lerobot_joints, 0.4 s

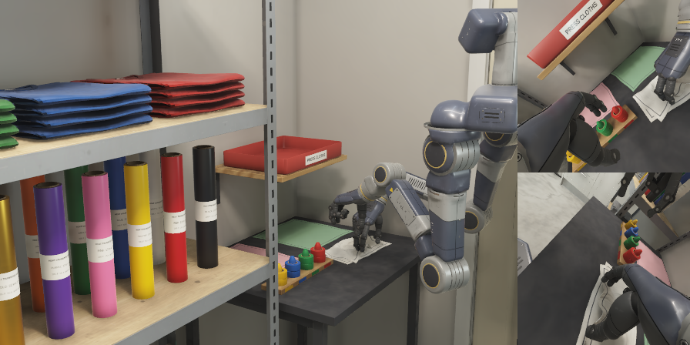R joints 19 22 -19 83 44 -95 -76, 464 -128 794, 4 0 -100, 14 99 0, 80, tips 15 -1 124, 24 95 126, 7 94 125, -10 41 66, -21 39 59. L joints -20 4 -6 124 -12 -80 13, 433 73 914, 21 -3 -98, -96 16 -21, 68, tips 15 -5 124, 24 -88 125, 6 -88 125, -10 -40 67, -21 -39 60. Torso joints 573. Base. Camera -461 1659 1490, 59 -77 -22, -80 -61 -2
{"right_j1.pos": 18.8, "right_j2.pos": 22.2, "right_j3.pos": -18.9, "right_j4.pos": 83.3, "right_j5.pos": 43.7, "right_j6.pos": -94.8, "right_j7.pos": -76.0, "right_grip.pos": 83, "right_thumb_x.pos": 15.2, "right_thumb_y.pos": -0.6, "right_thumb_z.pos": 124.3, "right_index_x.pos": 23.5, "right_index_y.pos": 94.7, "right_index_z.pos": 125.5, "right_middle_x.pos": 6.6, "right_middle_y.pos": 94.4, "right_middle_z.pos": 125.4, "right_ring_x.pos": -9.6, "right_ring_y.pos": 40.6, "right_ring_z.pos": 66.4, "right_little_x.pos": -21.3, "right_little_y.pos": 39.4, "right_little_z.pos": 59.5, "left_j1.pos": -19.9, "left_j2.pos": 3.8, "left_j3.pos": -5.8, "left_j4.pos": 124.4, "left_j5.pos": -12.0, "left_j6.pos": -80.3, "left_j7.pos": 12.9, "left_grip.pos": 71, "left_thumb_x.pos": 14.9, "left_thumb_y.pos": -5.3, "left_thumb_z.pos": 124.3, "left_index_x.pos": 23.8, "left_index_y.pos": -88.4, "left_index_z.pos": 125.5, "left_middle_x.pos": 6.0, "left_middle_y.pos": -88.4, "left_middle_z.pos": 125.5, "left_ring_x.pos": -10.0, "left_ring_y.pos": -40.2, "left_ring_z.pos": 66.5, "left_little_x.pos": -20.8, "left_little_y.pos": -38.8, "left_little_z.pos": 59.6, "t1.pos": 573.2, "forward.pos": 0.0, "left.pos": 0.0, "turn_left.pos": 0.0}

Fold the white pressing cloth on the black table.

{"right_j1.pos": 19.2, "right_j2.pos": 20.2, "right_j3.pos": -19.1, "right_j4.pos": 82.0, "right_j5.pos": 42.7, "right_j6.pos": -90.8, "right_j7.pos": -79.7, "right_grip.pos": 83, "right_thumb_x.pos": 15.5, "right_thumb_y.pos": -0.7, "right_thumb_z.pos": 124.1, "right_index_x.pos": 24.2, "right_index_y.pos": 94.8, "right_index_z.pos": 125.3, "right_middle_x.pos": 6.7, "right_middle_y.pos": 94.6, "right_middle_z.pos": 125.4, "right_ring_x.pos": -9.6, "right_ring_y.pos": 40.6, "right_ring_z.pos": 66.5, "right_little_x.pos": -21.1, "right_little_y.pos": 39.5, "right_little_z.pos": 59.5, "left_j1.pos": -19.9, "left_j2.pos": 3.7, "left_j3.pos": -5.8, "left_j4.pos": 124.3, "left_j5.pos": -12.0, "left_j6.pos": -80.3, "left_j7.pos": 12.9, "left_grip.pos": 71, "left_thumb_x.pos": 15.0, "left_thumb_y.pos": -5.0, "left_thumb_z.pos": 124.3, "left_index_x.pos": 23.7, "left_index_y.pos": -88.6, "left_index_z.pos": 125.5, "left_middle_x.pos": 6.1, "left_middle_y.pos": -88.9, "left_middle_z.pos": 125.5, "left_ring_x.pos": -9.9, "left_ring_y.pos": -40.2, "left_ring_z.pos": 66.3, "left_little_x.pos": -21.4, "left_little_y.pos": -38.9, "left_little_z.pos": 59.1, "t1.pos": 573.2, "forward.pos": -0.1, "left.pos": 0.2, "turn_left.pos": 0.0}
